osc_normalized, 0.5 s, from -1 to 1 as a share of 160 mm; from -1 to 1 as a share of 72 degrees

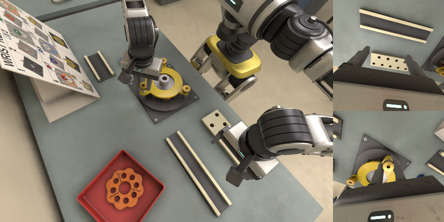R 434 70 104, 0 -1 -100, 77 -64 1, 28. L 324 400 132, 0 0 -100, 12 -99 0, 99. Base. Camera 547 384 566, -27 -37 -89, -89 45 8

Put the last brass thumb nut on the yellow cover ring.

[-0.001, 0.003, -0.024, 0.000, -0.001, 0.015, 1.00, 0.000, 0.000, 0.000, 0.000, 0.000, 0.000, -0.81, 0.000, 0.000, 0.000]
